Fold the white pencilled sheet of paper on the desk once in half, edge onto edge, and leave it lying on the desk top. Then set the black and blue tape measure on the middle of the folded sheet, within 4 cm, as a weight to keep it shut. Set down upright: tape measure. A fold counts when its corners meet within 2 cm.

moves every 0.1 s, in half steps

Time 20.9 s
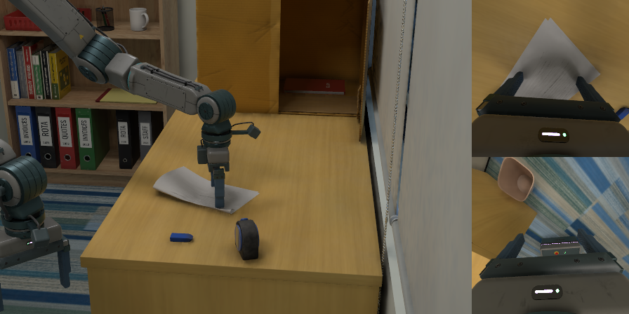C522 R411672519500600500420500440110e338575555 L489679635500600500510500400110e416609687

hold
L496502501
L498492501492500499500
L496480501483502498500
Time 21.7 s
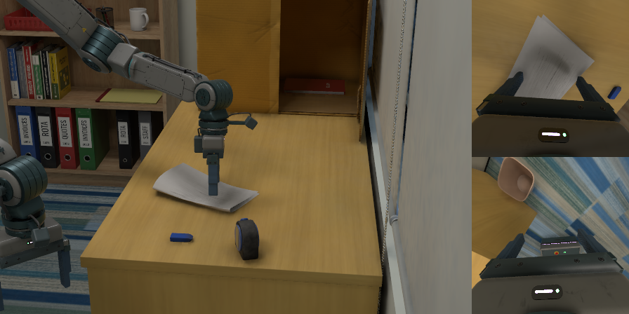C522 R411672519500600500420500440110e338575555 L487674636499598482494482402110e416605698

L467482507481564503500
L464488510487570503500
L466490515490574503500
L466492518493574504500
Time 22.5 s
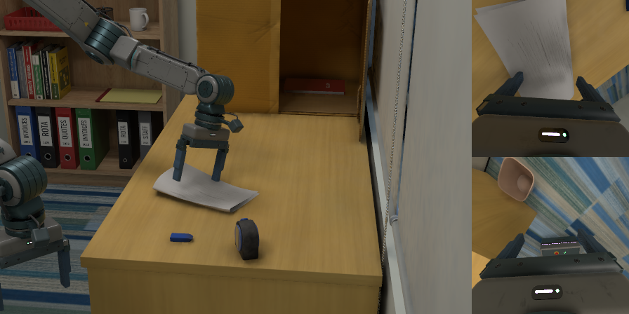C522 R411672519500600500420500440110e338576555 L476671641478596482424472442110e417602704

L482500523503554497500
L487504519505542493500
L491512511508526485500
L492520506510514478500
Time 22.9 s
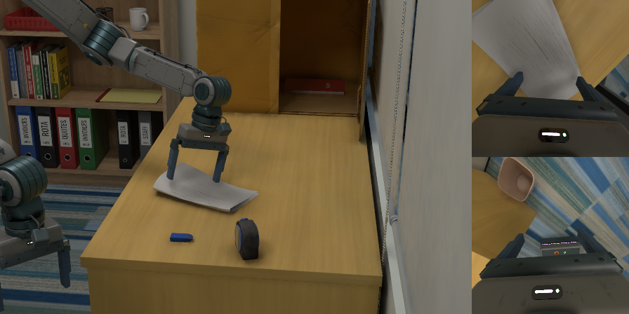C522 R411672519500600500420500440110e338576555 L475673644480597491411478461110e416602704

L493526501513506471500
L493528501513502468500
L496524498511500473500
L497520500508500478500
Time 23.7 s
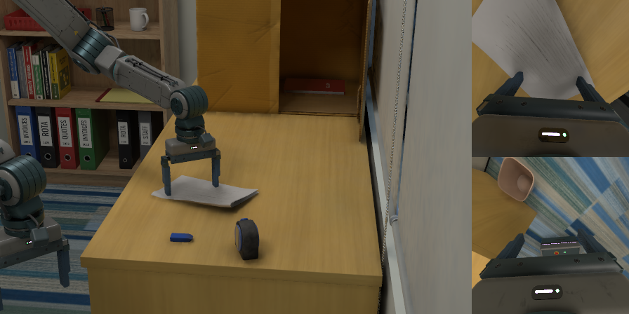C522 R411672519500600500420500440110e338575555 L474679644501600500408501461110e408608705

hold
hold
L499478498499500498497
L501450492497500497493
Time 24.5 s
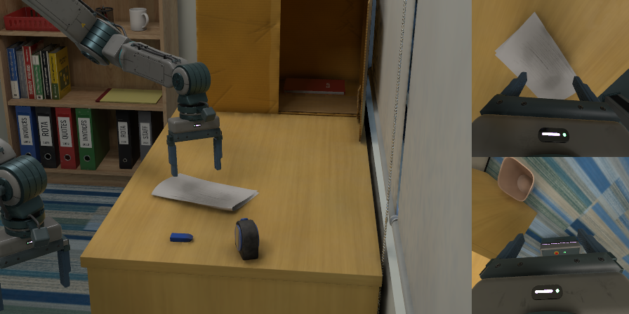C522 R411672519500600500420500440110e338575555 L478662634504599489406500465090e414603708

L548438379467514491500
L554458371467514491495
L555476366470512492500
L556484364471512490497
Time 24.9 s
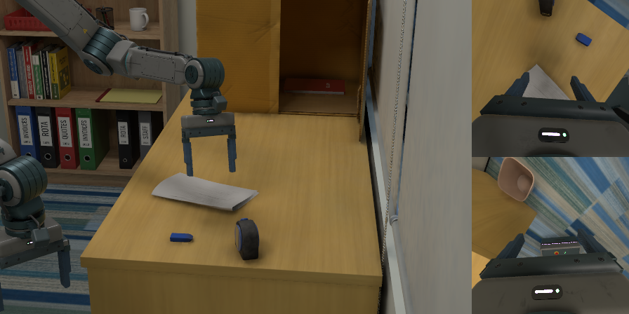C522 R411672519500600500420500440110e338576555 L488656612507595470404498473082e417605694

L556490364471512490500
L556494367471512490497
L551498377475510492500
L545500389478508492500
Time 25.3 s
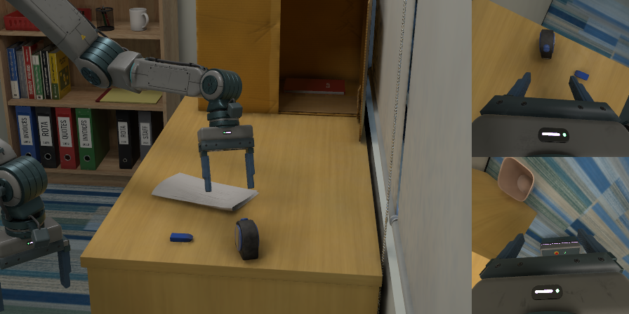C522 R411672519500600500420500440110e338576555 L498655589508589454402499480079e420607672

L535500411484506493500
L524498435488504495500
L512498464492502496500
hold
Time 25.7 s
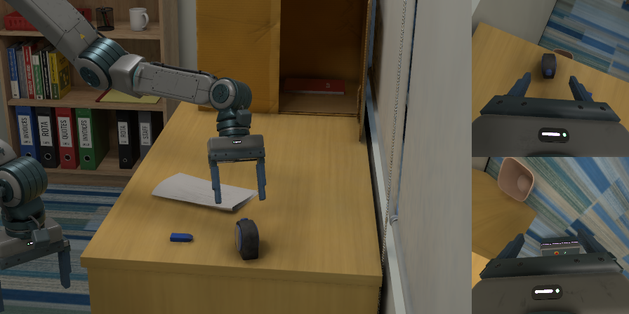C522 R411672519500600500420500440110e338575555 L502656578509585448401500483079e422604659

hold
hold
hold
L501516492500496500493
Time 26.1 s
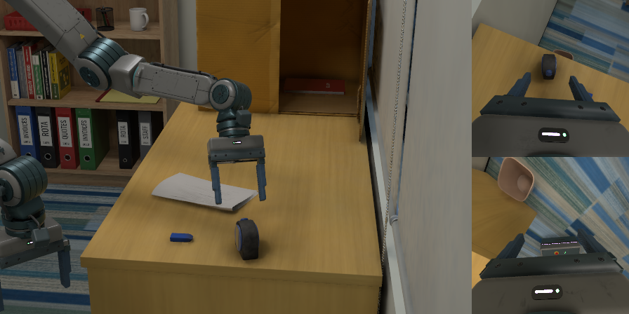C522 R411672519500600500420500440110e338575555 L502656578509585447401500483079e422604659

L505538481500492500484
L507562465500492500500
L508570460502492499489
L506566461
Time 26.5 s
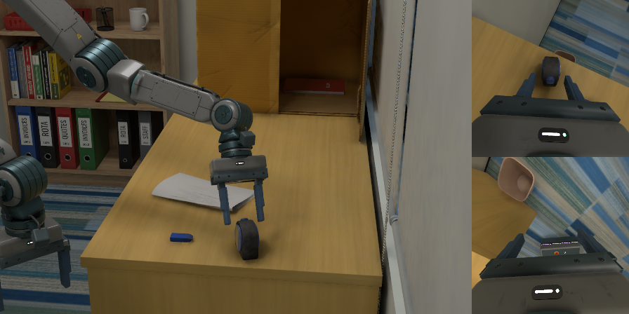C522 R411672519500600500420500440110e338575555 L504667573511585448402500478058e422603651

L504552468
L502532480
L499514490
hold
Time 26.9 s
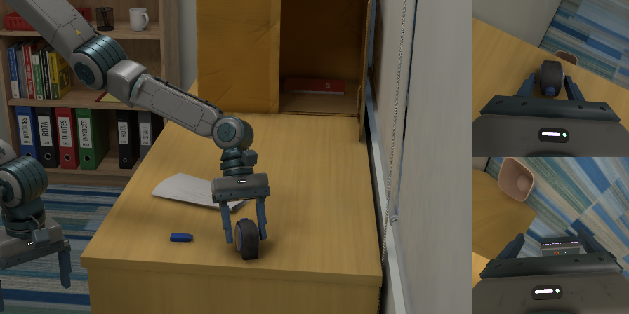C522 R411672519500600500420500440110e338576555 L505673569512585448402500478058e424599642

hold
L496496501
L496496501500500500460
L496496501500500500460
L496494501500500500460
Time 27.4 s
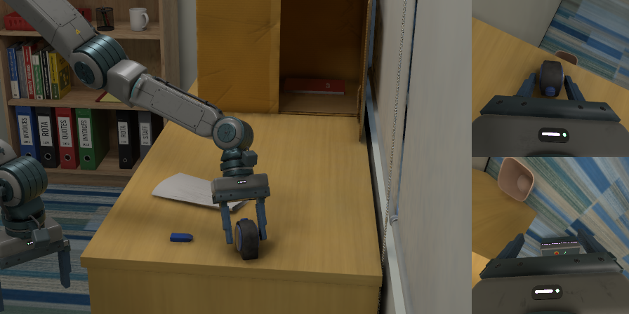C522 R411672519500600500420500440110e338575555 L505673569512585448402500478052e424598642

hold
L496494501500500500460
hold
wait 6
L494494502
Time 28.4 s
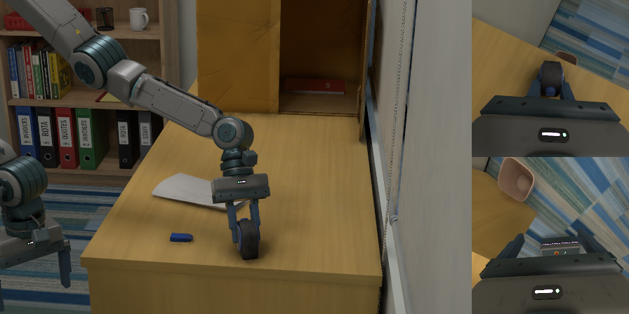C522 R411672519500600500420500440110e338575555 L505673569512585448402500478032e424598642

hold
hold
hold
L493472511500498500500
L489450525500494500500
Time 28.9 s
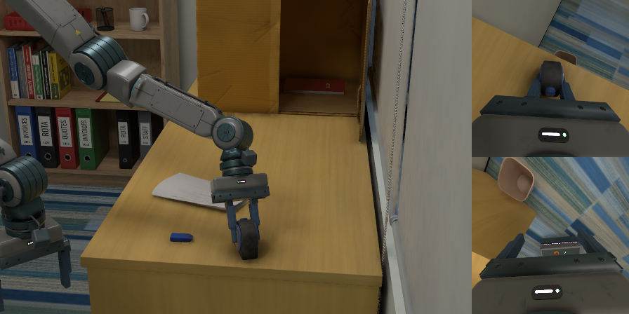C522 R411672519500600500420500440110e338575555 L504673569512585449403500478032e423599643

L481430555499486498500
L471426584499480498500
L460436611499474498500
L458450624498468501500
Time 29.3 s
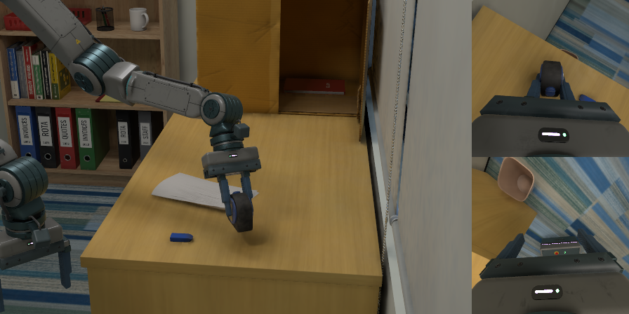C522 R411672519500600500420500440110e338575555 L501662582518585450406501467032e418609663

L454466632498466501500
L455478634498464501500
L455486634500464500500
L454492635500462500500
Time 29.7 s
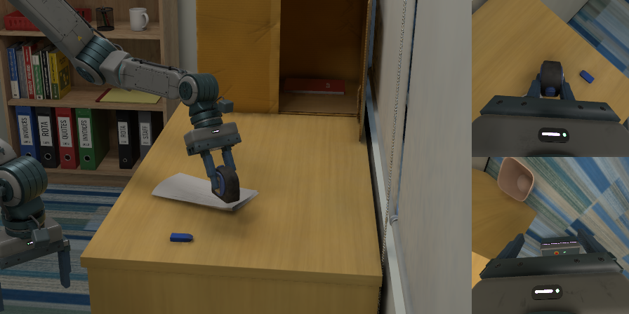C522 R411672519500600500420500440110e338575555 L494658604528585455415500448032e413609693

L454498635500462500500
L454506635498464501500
L457522627498466501500
L461536613498468501500
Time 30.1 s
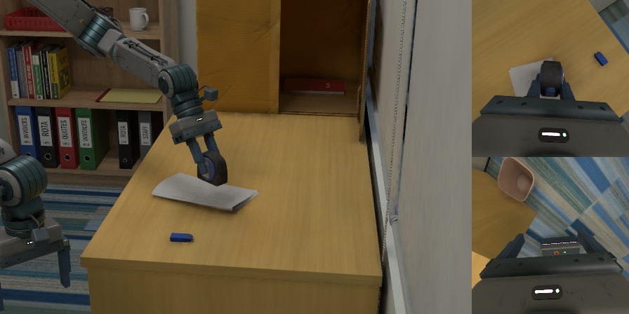C522 R411672519500600500420500440110e338575555 L486659628537585462428500430032e410598719

L471544584500474500500
L481542552500482500500
L489528525
L495512509
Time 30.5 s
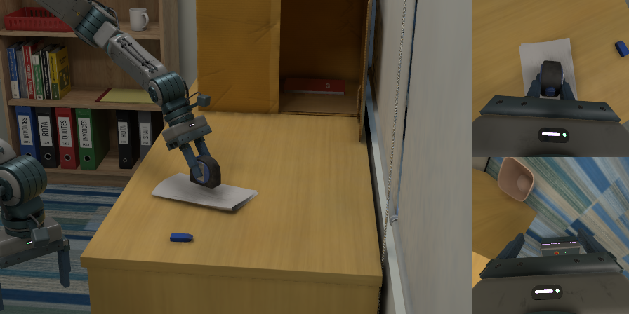C522 R411672519500600500420500440110e338576555 L483666639541585466437500422032e406595726

hold
hold
hold
L497502503
L500512503
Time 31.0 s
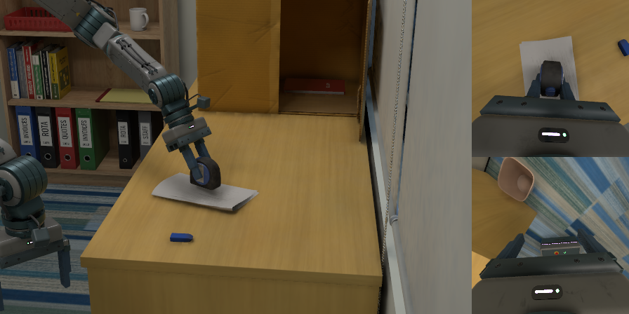C522 R411672519500600500420500440110e338576555 L483668640541585467438500422032e406596726

L500520503
L500520503
L498514501
L497510500502500499538
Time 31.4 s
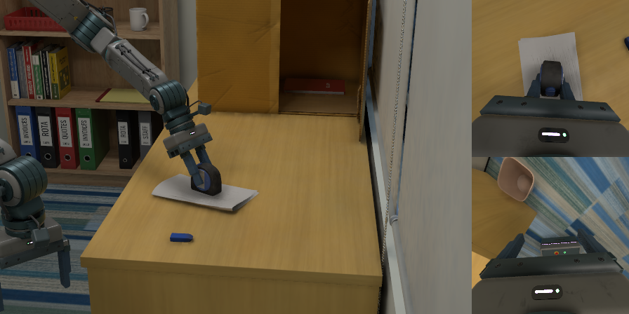C522 R411672519500600500420500440110e338576555 L483672640541585467438500422032e404599725

hold
hold
L498496501499500498500
hold
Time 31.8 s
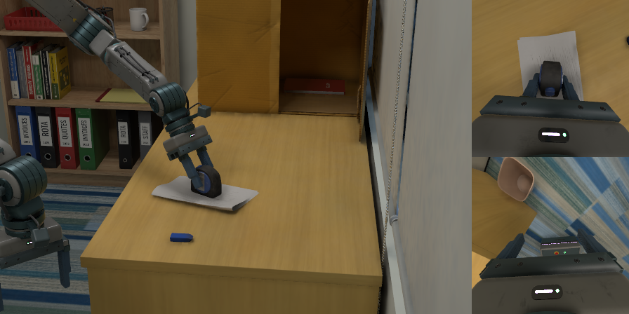C522 R411672519500600500420500440110e338576555 L483673640542585467438500422053e404600724

hold
hold
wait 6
L498498501
hold
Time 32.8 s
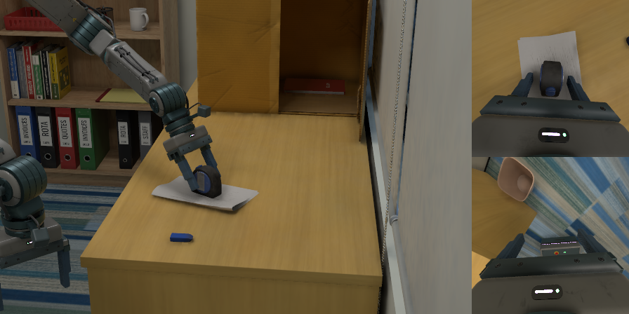C522 R411672519500600500420500440110e338576555 L483673640542585467438500422070e404600724

hold
L497496500
hold
L496492501
L488478507
L480458517
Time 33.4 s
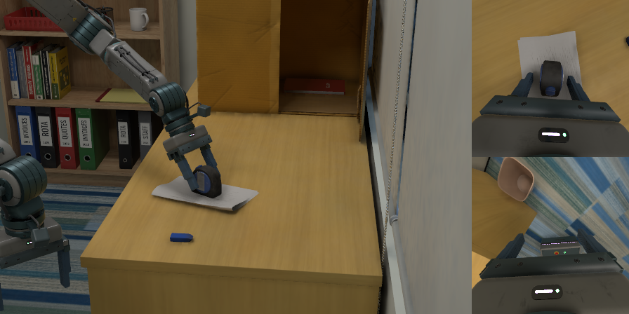C522 R411672519500600500420500440110e338576555 L483672640542585467438500422070e404599725

L471432524
L463414528
L462404529
L465408524
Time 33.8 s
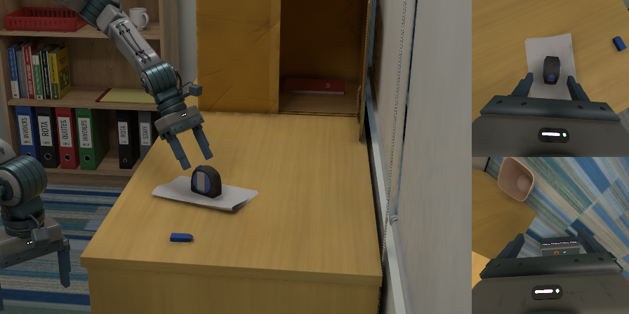C522 R411672519500600500420500440110e338576555 L478660645542584467438500422070e411581736

L474422516
L481442508
L490464503
hold
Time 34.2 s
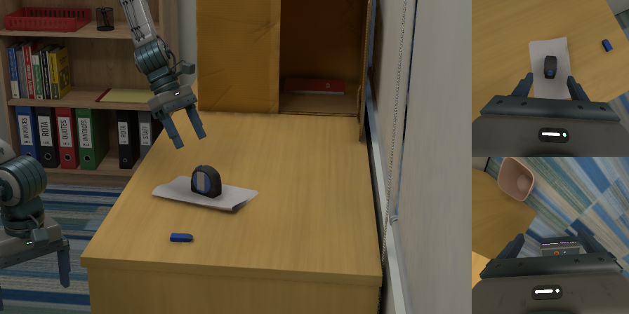C522 R411672519500600500420500440110e338576555 L475649647542584467438500422070e422557738

hold
hold
hold
hold
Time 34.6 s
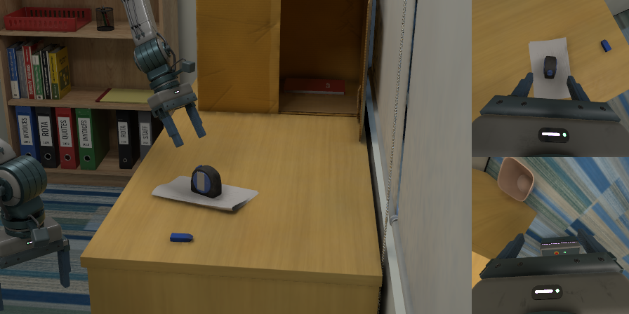C522 R411672519500600500420500440110e338576555 L475649647542585467438500422070e423555738

hold
hold
L495494504
hold
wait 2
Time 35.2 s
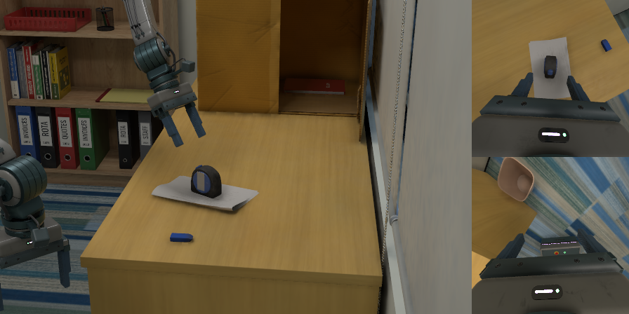C522 R411672519500600500420500440110e338576555 L474648647542585467438500422070e424554737

hold
hold
hold
hold
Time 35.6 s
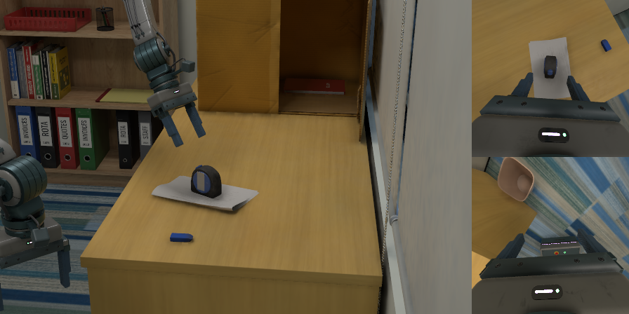C522 R411672519500600500420500440110e338576555 L474648647542585467438500422070e424554737

hold
hold
hold
hold
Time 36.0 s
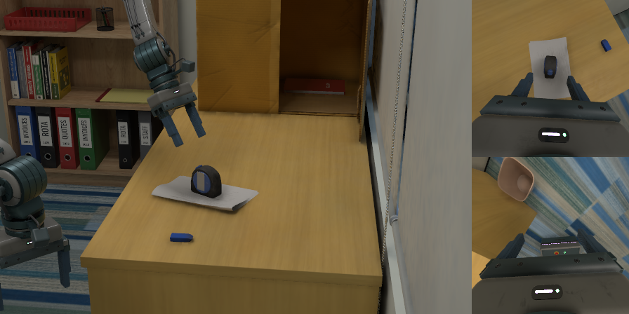C522 R411672519500600500420500440110e338576555 L474648647542585467438500422070e424554737

done
